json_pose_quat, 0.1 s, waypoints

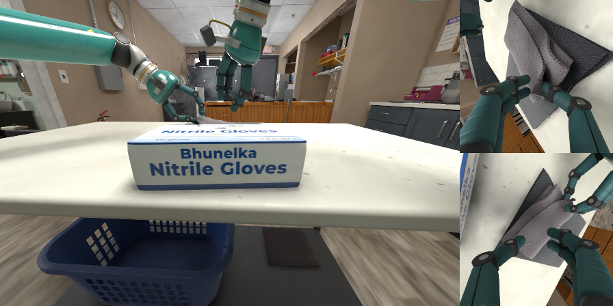R 584 25 959, 41 25 -88, 75 46 48, 34, tips 0 -26 145, 12 25 147, -12 25 147. L 663 132 912, 21 -70 -68, -20 65 -73, 16, tips 0 16 146, 12 -17 147, -12 -17 147. Head 3 20. Camera 190 5 964, 94 5 -34, 5 -100 0
{"right": {"position": [0.584, 0.025, 0.959], "rotation": [0.121, 0.474, 0.845, 0.214], "gripper": 0.034, "thumb": [0.000, -0.026, 0.145], "index": [0.012, 0.025, 0.147], "middle": [-0.012, 0.025, 0.147]}, "left": {"position": [0.663, 0.132, 0.912], "rotation": [0.059, -0.137, 0.906, -0.395], "gripper": 0.016, "thumb": [0.000, 0.016, 0.146], "index": [0.012, -0.017, 0.147], "middle": [-0.012, -0.017, 0.147]}, "head": [0.052, 0.350]}

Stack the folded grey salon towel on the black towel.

{"right": {"position": [0.584, 0.026, 0.959], "rotation": [0.120, 0.480, 0.843, 0.211], "gripper": 0.035}, "left": {"position": [0.665, 0.135, 0.908], "rotation": [0.075, -0.185, 0.898, -0.391], "gripper": 0.002, "thumb": [0.000, 0.008, 0.146], "index": [0.012, -0.010, 0.147], "middle": [-0.012, -0.009, 0.147]}, "head": [0.040, 0.348]}
